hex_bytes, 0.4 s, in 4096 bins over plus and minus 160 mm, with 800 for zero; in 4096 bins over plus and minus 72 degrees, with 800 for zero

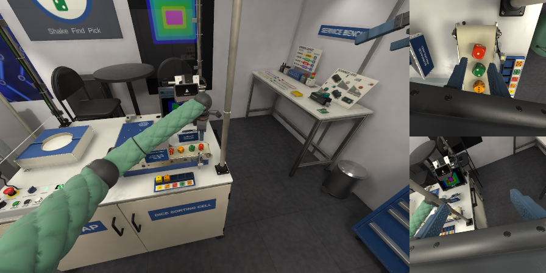R 435 59 453, -22 49 84, 98 14 17, 110. L -18 538 691, -4 100 5, -5 5 -100, 37. Base. Camera 1602, 0 62 79, 100 0 0

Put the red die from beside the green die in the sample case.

7FE7FA7F28008008000008247EE9137B7811860AA9800800800
